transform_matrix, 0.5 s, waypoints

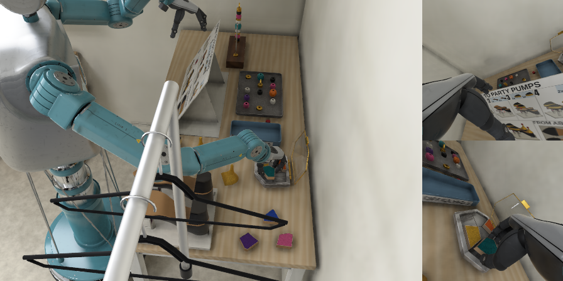R 617 -404 48, 0 1 -100, 100 7 0, 34, tips 15 22 124, 21 71 125, 4 71 125. L 532 60 345, 0 0 -100, -100 0 0, 96, tips 15 12 123, 21 -106 124, 4 -106 125. Base. Camera 81 -1089 1064, 30 63 -72, 91 -42 0
right matrix: -0.073 0.997 0.004 0.617 0.997 0.073 0.009 -0.404 0.008 0.004 -1.000 0.048; gripper: 0.034; thumb: 0.015 0.022 0.124; index: 0.021 0.071 0.125; middle: 0.004 0.071 0.125
left matrix: 0.000 -1.000 0.001 0.532 -1.000 0.000 0.001 0.060 -0.001 -0.001 -1.000 0.345; gripper: 0.096; thumb: 0.015 0.012 0.123; index: 0.021 -0.106 0.124; middle: 0.004 -0.106 0.125
base: 0.000 0.000 0.000

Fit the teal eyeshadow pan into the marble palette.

right matrix: -0.073 0.997 0.005 0.618 0.997 0.073 0.012 -0.403 0.012 0.006 -1.000 0.040; gripper: 0.020; thumb: 0.016 0.032 0.122; index: 0.020 0.064 0.124; middle: 0.004 0.067 0.124
left matrix: 0.001 -1.000 0.001 0.533 -1.000 -0.001 0.001 0.059 -0.001 -0.001 -1.000 0.345
